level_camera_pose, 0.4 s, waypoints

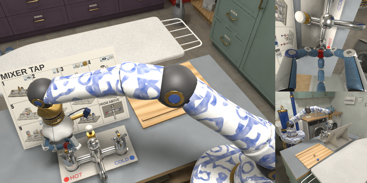R -245 716 432, 1 100 0, -2 0 -100, 16, tips 0 -17 132, 13 7 132, -14 8 132. Base. Camera 853, -2 73 68, 100 3 0
R439679358501600500498500400016t500500500i500500500m500500500 B500500500

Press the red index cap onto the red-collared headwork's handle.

R437681357500600500496500400002t500512492i484491488m516491487
